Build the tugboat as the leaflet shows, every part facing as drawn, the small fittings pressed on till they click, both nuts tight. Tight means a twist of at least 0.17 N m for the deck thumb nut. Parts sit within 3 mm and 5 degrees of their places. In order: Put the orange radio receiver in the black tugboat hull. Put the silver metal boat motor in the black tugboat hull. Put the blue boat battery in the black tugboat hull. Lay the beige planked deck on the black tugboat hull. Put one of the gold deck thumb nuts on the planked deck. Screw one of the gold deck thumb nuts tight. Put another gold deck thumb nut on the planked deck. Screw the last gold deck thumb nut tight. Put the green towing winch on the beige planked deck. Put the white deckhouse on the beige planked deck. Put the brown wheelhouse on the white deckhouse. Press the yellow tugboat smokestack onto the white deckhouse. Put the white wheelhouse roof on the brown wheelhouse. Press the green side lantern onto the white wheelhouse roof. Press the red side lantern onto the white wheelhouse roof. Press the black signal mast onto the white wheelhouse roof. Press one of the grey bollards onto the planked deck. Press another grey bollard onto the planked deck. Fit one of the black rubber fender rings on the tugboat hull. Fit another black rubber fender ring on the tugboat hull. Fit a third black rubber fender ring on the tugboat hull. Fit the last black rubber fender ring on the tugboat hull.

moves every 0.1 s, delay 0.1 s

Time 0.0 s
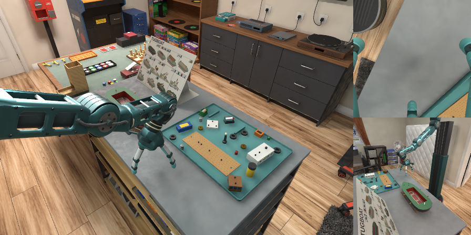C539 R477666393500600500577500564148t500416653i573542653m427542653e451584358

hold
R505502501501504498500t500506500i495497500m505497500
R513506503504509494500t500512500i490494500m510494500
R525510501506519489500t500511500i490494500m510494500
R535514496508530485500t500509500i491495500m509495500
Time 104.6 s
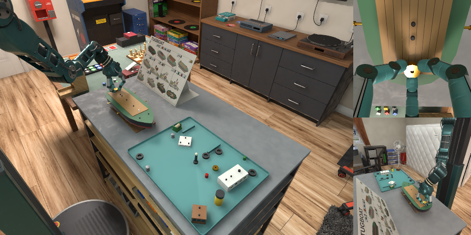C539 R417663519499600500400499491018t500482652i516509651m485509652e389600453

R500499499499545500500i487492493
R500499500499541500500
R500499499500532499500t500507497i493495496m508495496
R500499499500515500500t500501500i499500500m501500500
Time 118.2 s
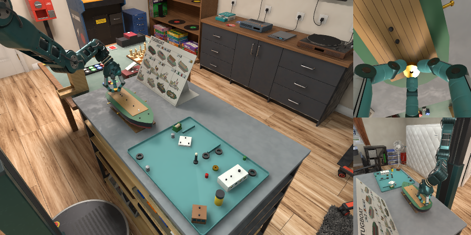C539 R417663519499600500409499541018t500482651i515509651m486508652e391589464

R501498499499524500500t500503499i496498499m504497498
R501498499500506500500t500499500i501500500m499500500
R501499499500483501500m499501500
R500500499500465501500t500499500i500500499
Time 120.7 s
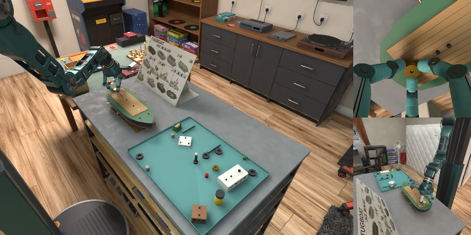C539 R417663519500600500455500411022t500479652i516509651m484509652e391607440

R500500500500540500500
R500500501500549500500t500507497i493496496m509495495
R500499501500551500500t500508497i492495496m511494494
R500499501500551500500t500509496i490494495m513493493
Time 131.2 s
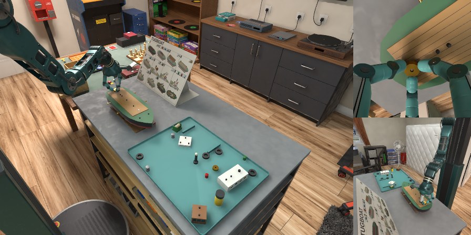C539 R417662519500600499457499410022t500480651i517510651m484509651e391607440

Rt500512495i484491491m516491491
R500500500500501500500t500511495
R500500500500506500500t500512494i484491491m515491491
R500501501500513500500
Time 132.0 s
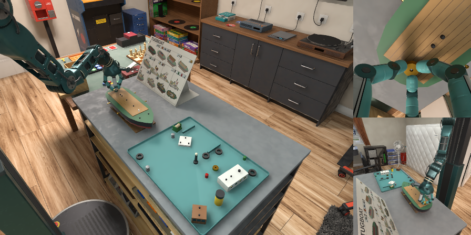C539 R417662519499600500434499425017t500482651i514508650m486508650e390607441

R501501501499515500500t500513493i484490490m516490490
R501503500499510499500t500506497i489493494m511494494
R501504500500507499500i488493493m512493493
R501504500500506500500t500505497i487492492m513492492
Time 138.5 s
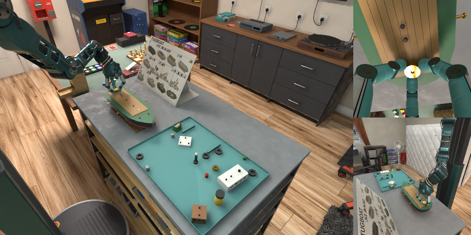C539 R417663519500600501400500504023t500481653i517510652m483510652e388599454

Rt500490499i507504500m491505500
Rm493504500
Rt500496500m497502500
R500498500
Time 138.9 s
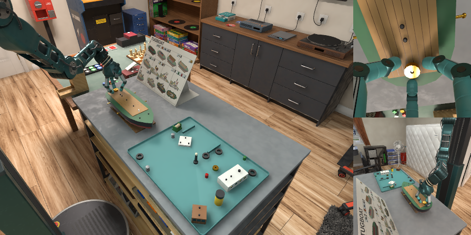C539 R417663519500600500400500504039t500471652i523513652m475514652e388598454

R500491500
R502484497
R508479488
R516480476500499500500
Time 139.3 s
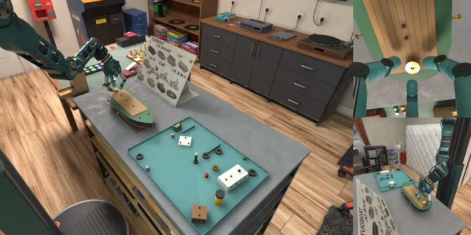C539 R417658518500600501400500504040t500471652i524514652m476514652e388599454

R527487461500498500500
R534496450499497500500
R537500445499497500500
R538500445499497500500
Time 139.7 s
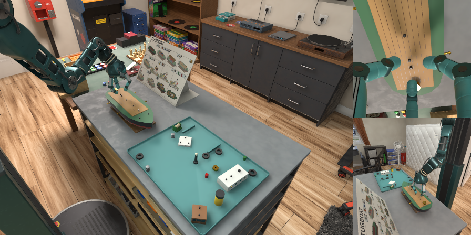C539 R429654501500600501400500501040t500471652i524514652m476514652e391607441

R537500446500497500500
R537501446
R537501446499498500500
R537500446499497500500
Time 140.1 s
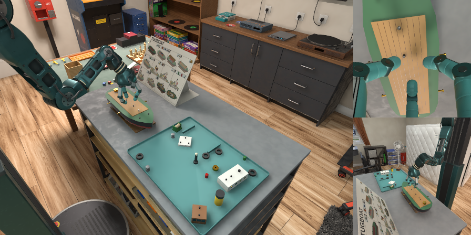C539 R444654478500600501400500497040t500471652i524514652m476514652e393613425

R537500446499497499500
R537500445500498499500
R536500446500498500500
R536501447499497500500
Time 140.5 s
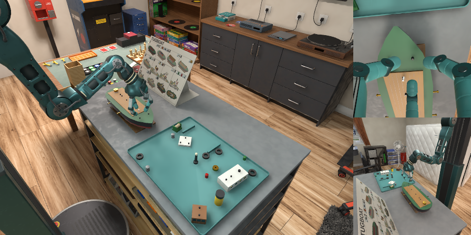C539 R459654455499600501400500493040t500471652i524514652m476514652e393615414

R534502450499497499500
R529505457
R517510474500499499500m500500501
R506514491
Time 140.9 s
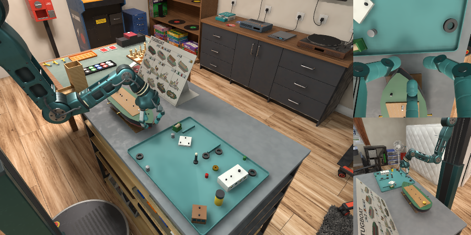C539 R472655436500600500400500490040t500471652i524514652m476514652e396615409

R500510500499499500500
hold
R500500501
hold
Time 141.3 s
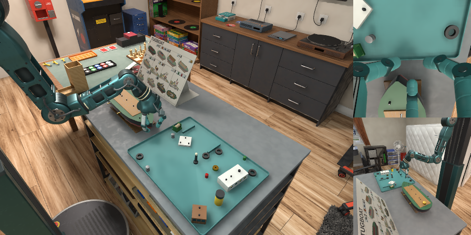C539 R472659435500600500401500489040t500471652i524514652m476514653e396615409

hold
hold
hold
hold
hold
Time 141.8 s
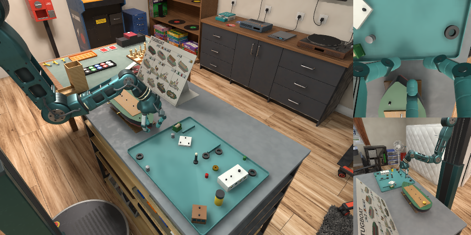C539 R473659435500600500401500489040t500471652i524514652m476514653e396615409

B500500496
B500500490
B500500482
B500500475
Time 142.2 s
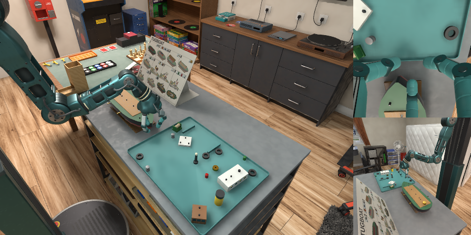C539 R473659434500600500400500490040t500471652i524514652m476514653e396615408

B500500468
B500500461
B500500455
B500500449
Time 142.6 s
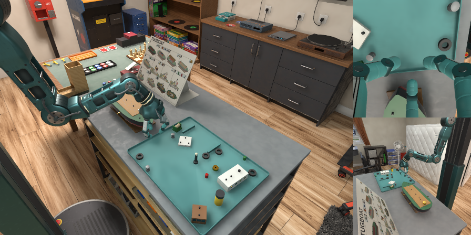C539 R476659424500600500400500499040t500471652i524514652m476514653e397615406

R500499499 B500500444
B500500439
B500500433
B500500429
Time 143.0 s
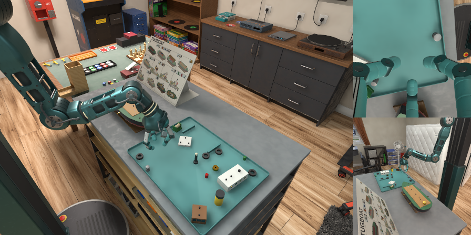C539 R481659403500600500401500517040t500471652i524514652m476514653e400615398

B500500425
B500500421
R500500499 B500500418
B500500416
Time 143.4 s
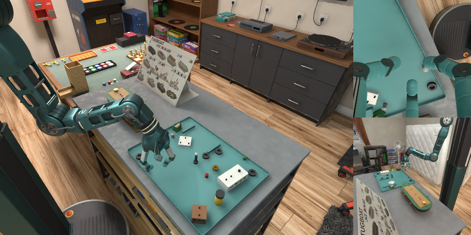C539 R481659377500600500408500539040t500471652i524514652m476514653e401615390

B500500414
B500500412
B500500411
B500500411
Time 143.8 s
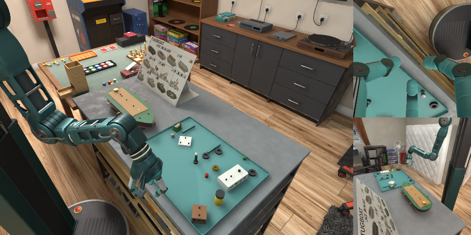C539 R476659352500600500418500558040t500471652i524514652m476514653e401615383

B500500412
B500500413
B500500414
B500500416
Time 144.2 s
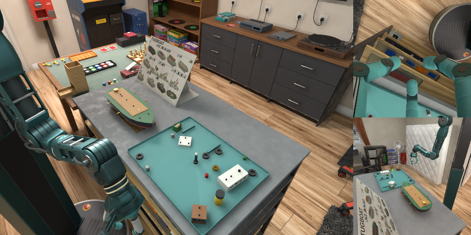C539 R461659322500600500438500578040t500471652i524514652m476514653e397615372

B500500419
B500500423
B500500426
B500500430
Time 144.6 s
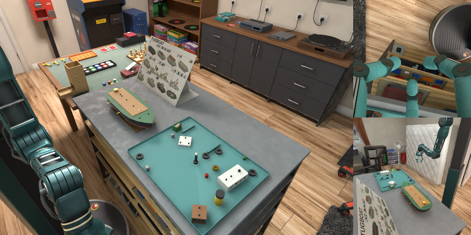C539 R445659304500600500455500589040t500471652i524514652m476514653e394615367

B500500435
R501500500 B500500441
B500500446
B500500452
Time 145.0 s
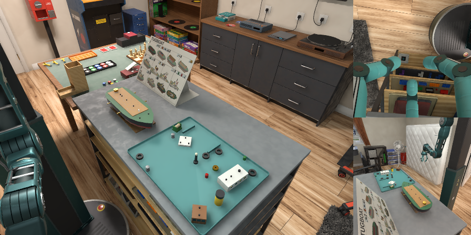C539 R428659290500600500473500596040t500471652i524514652m476514653e389615362

R500500501 B500500458
B500500465
B500500471
R501500500 B500500478
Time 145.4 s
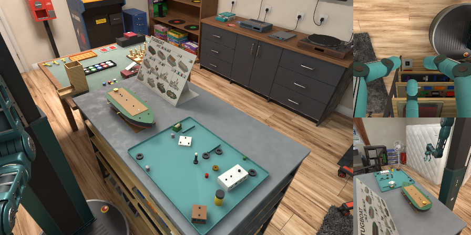C539 R414659283500600500487500599040t500471652i524514652m476514653e385615359

B500500485
R501500500 B500500493
B504500498
B513500500
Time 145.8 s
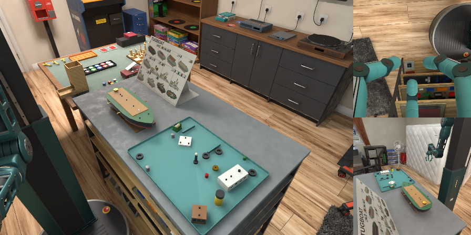C539 R410659281500600500490500600040t500471652i524514652m476514653e384615358

B527500501
B540500501
B551500500
B559500500
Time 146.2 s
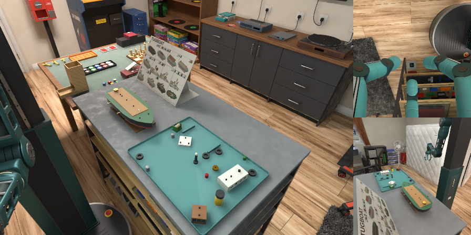C539 R417658272500600500490500600040t500471652i524514652m476514653e394615347

B564500500
B566500500
B563500500
B558500500
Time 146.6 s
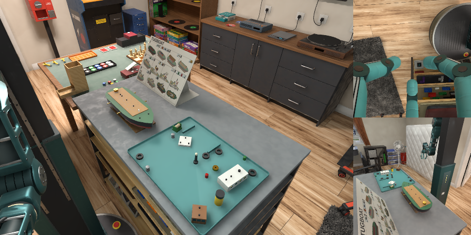C539 R433659254500600500490500600040t500471652i524514652m476514653e407615331

B550500500
B540500500
B527500500
R498498503 B513500500
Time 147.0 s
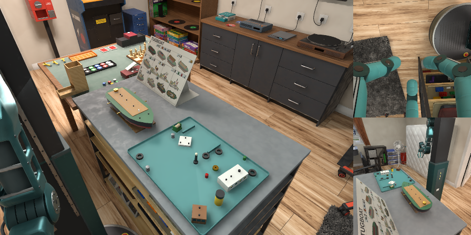C539 R448659236499600501490499600040t500471652i524514652m476514653e423615313

B503500502
B499500508
B499500515
B499500523
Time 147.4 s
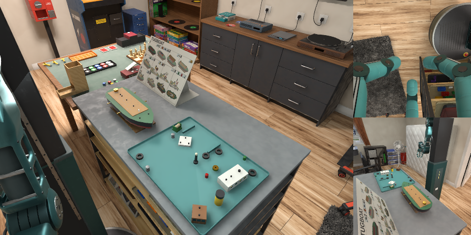C539 R450659236500600500490500599040t500471652i524514652m476514653e424615312

B500500530
R502501499 B500500537
B500500543
B500500549
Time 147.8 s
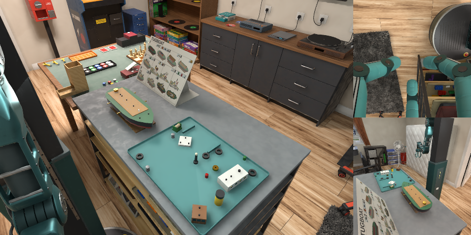C539 R459659239500600500482500598040t500471652i524514652m476514653e426615314

B500500555
R501500501 B500500560
B500500565
B500500570
